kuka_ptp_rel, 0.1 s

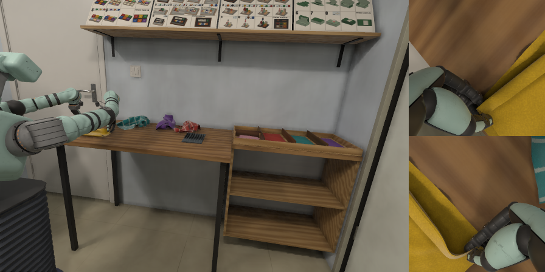R joints 112 33 -54 41 131 -138 85, 676 -116 823, -67 0 -74, 74 -1 -67, 0, tips 7 36 103, 15 40 105, 3 46 106. L joints 111 36 -55 52 124 -130 84, 680 108 822, -57 1 -82, -82 0 57, 7, tips 13 -31 104, 17 -50 105, 3 -50 105. Torso joints 54. Base. Camera -438 -869 1158, 96 13 -27, 15 -99 6

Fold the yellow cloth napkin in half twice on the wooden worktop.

R: PTP_REL {A1 0.01, A2 -0.02, A3 0.00, A4 -0.05, A5 -0.02, A6 0.01, A7 -0.03}
L: PTP_REL {A1 -0.81, A2 1.19, A3 0.42, A4 3.33, A5 -2.29, A6 1.99, A7 0.34}
L: GRIP(17.2)
L: SET_index({index_x 0.0, index_y -1.1, index_z 0.5})
L: SET_middle({middle_x 0.0, middle_y -1.0, middle_z 0.0})
